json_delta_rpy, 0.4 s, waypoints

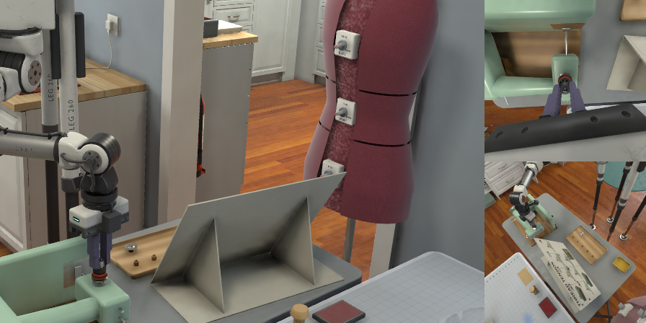R 780 70 165, 0 0 -100, -45 90 0, 17. Base. Camera 2051 -251 901, -84 41 -37, 41 91 7

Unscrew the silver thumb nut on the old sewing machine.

{"arm": {"position": {"x": -0.3, "y": -0.3, "z": 0.0}, "rotation": {"roll": -0.3, "pitch": 0.3, "yaw": 46.0}, "grip": 0.14}, "base": {"forward": -0.7, "left": -0.4, "turn_left": 0.0}}
